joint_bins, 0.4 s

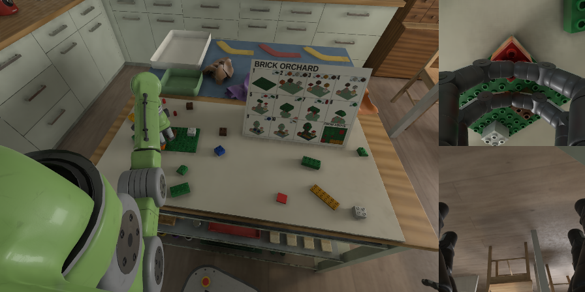R joints 52 -13 38 92 122 136 67, 305 -528 824, 3 -21 -98, 99 12 0, 126, tips 18 -74 147, 18 74 147, -18 74 147, -18 -74 147. L joints 31 -1 72 42 59 -147 -89, 477 437 903, 0 1 -100, 45 90 1, 0, tips 18 7 129, 18 -4 130, -18 -5 131, -18 6 131. Torso joints 675. Base. Head 24 52. Camera 100 29 1515, 56 25 -79, 40 -92 0

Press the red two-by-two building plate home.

128 128 128 128 128 128 128 255 128 128 128 128 128 128 128 128 128 128 128 128 128 128 130 126 129 127 129 0 128 128 128 128 129 128 128 129 128 128 127 128 128 128 128 128 128 128
